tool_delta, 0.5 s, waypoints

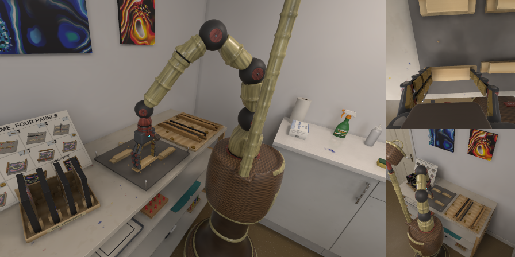R -185 585 763, 0 100 0, 51 0 86, 101. Base. Camera 1515, 5 45 89, 99 -10 0

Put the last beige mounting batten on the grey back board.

R501499524500500500489
